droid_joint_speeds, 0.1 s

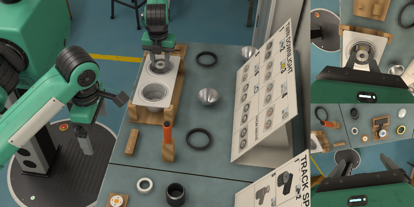R joints 116 75 -84 115 -69 115 -135, 432 -407 1119, 0 0 -100, 0 -100 0, 110. L joints 81 32 -79 115 -95 99 -8, 489 86 903, 0 0 -100, 100 -1 0, 39. Torso joints 549. Base. Camera 738 -957 1868, -18 65 -74, 98 19 -6

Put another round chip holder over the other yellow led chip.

[0.00, 0.00, 0.00, 0.00, 0.00, 0.00, 0.00, 0.00, -0.03, 0.00, -0.02, 0.00, -0.04, -0.02, 0.00, 0.67, 0.000, 0.000, 0.000, 0.00]
